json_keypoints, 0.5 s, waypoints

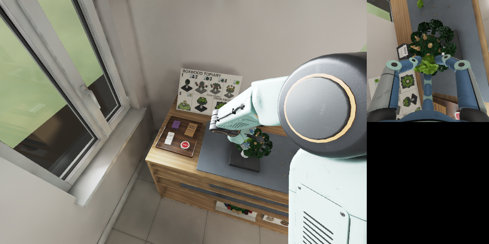R 506 55 1017, 42 -55 -72, -44 57 -69, 31, tips 0 -22 147, 21 12 146, -21 12 147. Base. Head 15 48. Camera 44 230 1570, 65 17 -74, 26 -97 0
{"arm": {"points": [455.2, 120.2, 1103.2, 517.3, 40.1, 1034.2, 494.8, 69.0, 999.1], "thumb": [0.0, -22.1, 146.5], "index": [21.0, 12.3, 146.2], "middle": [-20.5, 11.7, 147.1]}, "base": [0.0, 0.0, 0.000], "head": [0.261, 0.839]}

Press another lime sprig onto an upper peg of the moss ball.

{"arm": {"points": [460.5, 114.7, 1096.9, 518.2, 38.7, 1022.0, 502.5, 59.2, 997.5], "thumb": [0.0, -16.5, 144.6], "index": [13.3, 8.9, 143.2], "middle": [-11.6, 6.8, 143.2]}, "base": [0.1, 0.3, 0.000]}
